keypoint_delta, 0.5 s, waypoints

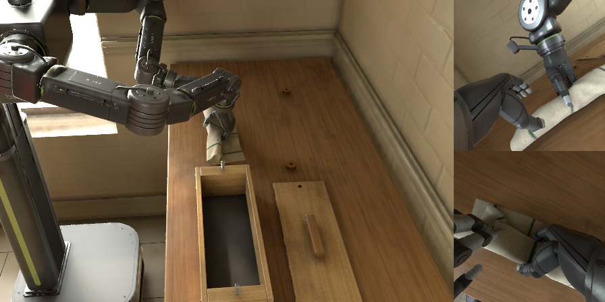R -47 858 1192, -65 72 24, 74 67 0, 34, tips 13 16 104, 17 65 105, 3 60 105, -11 57 102, -23 60 92. L -67 808 1252, 53 84 -15, -85 53 -4, 56, tips 13 -5 105, 18 -73 105, 3 -74 105, -10 -74 102, -23 -75 92. Base. Camera 893, 0 62 78, 100 0 0

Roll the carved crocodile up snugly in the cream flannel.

R505502501504501501478483501t501512497i500491499m500499499r500500500l500499500 L502511496511496498507490495t500500500i500499500m500500500r500500500l500500499 B500500500
